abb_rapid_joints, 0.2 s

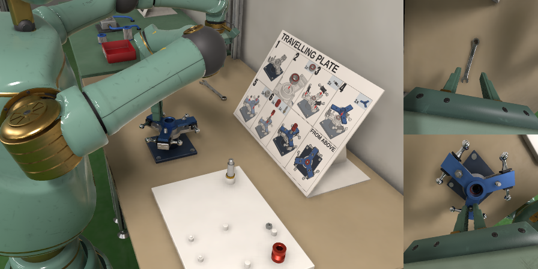R joints 115 -8 -104 95 -102 86 110, 367 108 82, 1 1 -100, -58 -81 -1, 12. L joints 111 29 -119 48 143 -96 141, 647 329 94, 0 -1 -100, -99 -13 0, 44. Torso joints 281. Base. Camera 107 -796 640, 33 76 -56, 92 -40 0
T_ROB_R: MoveAbsJ [114.6,-7.5,-104.3,95.2,-102.0,86.3,109.6], vmax, fine, tool0;
T_ROB_R: g_MoveTo 12.4;
T_ROB_L: MoveAbsJ [111.3,29.4,-118.8,47.9,142.7,-96.3,140.5], vmax, fine, tool0;
T_ROB_L: g_MoveTo 44.0;
Set_torso [280.5];
Set_base [0.0,0.0,0.0];

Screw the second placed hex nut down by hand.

T_ROB_R: MoveAbsJ [113.7,-7.2,-103.4,95.2,-103.0,87.5,127.1], vmax, fine, tool0;
T_ROB_R: g_MoveTo 8.8;
T_ROB_L: MoveAbsJ [111.4,29.5,-118.8,48.0,142.6,-96.2,140.6], vmax, fine, tool0;
Set_base [0.0,-0.1,0.0];
